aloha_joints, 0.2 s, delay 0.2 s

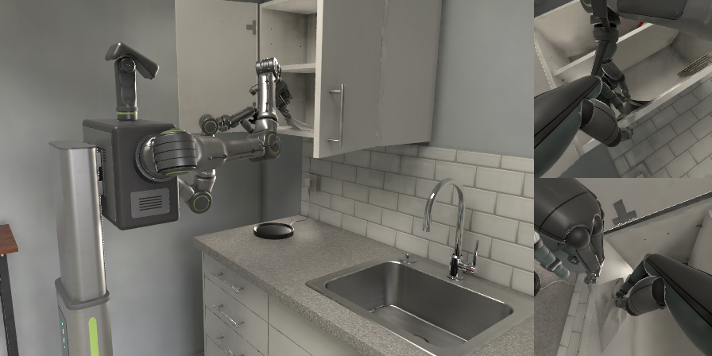R joints 89 -4 75 15 -104 -34, 761 93 1440, 53 -20 -83, 43 90 6, 0, tips 16 46 149, 22 60 149, 8 53 75, -12 51 66, -26 50 60. L joints 48 8 134 10 -82 11, 679 122 1386, 81 -26 -53, -50 16 -85, 16, tips 18 -32 148, 18 -80 150, 7 -52 88, -12 -48 79, -26 -47 71. Torso joints 831. Camera -367 -1329 1530, 57 80 -20, 81 -58 0
[0.830, 0.145, 2.337, 0.178, -1.439, 0.188, 0.14, 0.018, -0.032, 0.148, 0.018, -0.080, 0.150, 0.007, -0.052, 0.088, -0.012, -0.048, 0.079, -0.026, -0.047, 0.071, 1.550, -0.076, 1.316, 0.265, -1.811, -0.594, 0.00, 0.016, 0.046, 0.149, 0.022, 0.060, 0.149, 0.008, 0.053, 0.075, -0.012, 0.051, 0.066, -0.026, 0.050, 0.060, 0.831]

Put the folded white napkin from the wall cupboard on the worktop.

[0.830, 0.145, 2.337, 0.178, -1.438, 0.189, 0.14, 0.018, -0.032, 0.148, 0.018, -0.080, 0.150, 0.008, -0.052, 0.088, -0.013, -0.048, 0.079, -0.025, -0.047, 0.071, 1.550, -0.076, 1.316, 0.265, -1.811, -0.594, 0.00, 0.019, 0.062, 0.143, 0.023, 0.045, 0.143, 0.008, 0.053, 0.075, -0.012, 0.051, 0.066, -0.026, 0.050, 0.061, 0.831]
